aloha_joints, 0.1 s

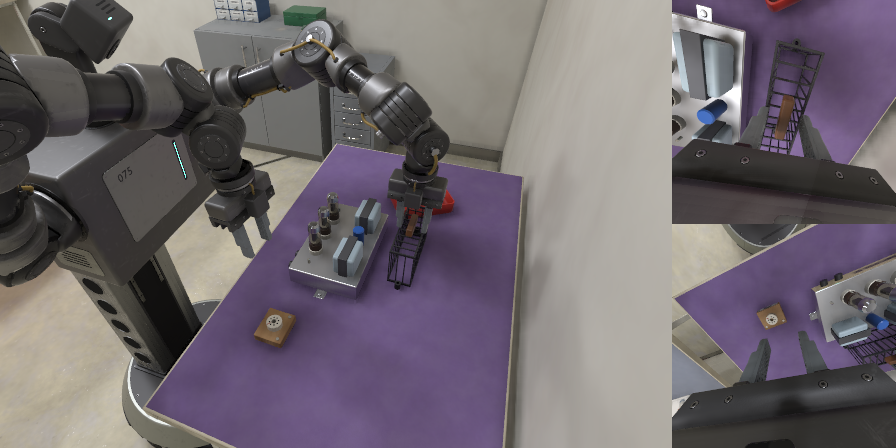R joints 144 11 -111 122 -56 33 -147, 404 -78 203, 12 -1 -99, 18 98 1, 40. L joints 117 4 -129 61 -70 41 52, 646 157 113, 0 0 -100, 100 -4 0, 44. Torso joints 580. Camera 722 -500 700, -27 69 -67, 94 34 -3
[2.038, 0.072, -2.257, 1.060, -1.227, 0.721, 0.914, 0.40, 2.506, 0.190, -1.941, 2.126, -0.980, 0.578, -2.574, 0.36, 0.580]

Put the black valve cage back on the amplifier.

[2.039, 0.073, -2.257, 1.062, -1.226, 0.720, 0.914, 0.40, 2.509, 0.198, -1.944, 2.130, -0.985, 0.586, -2.581, 0.36, 0.579]
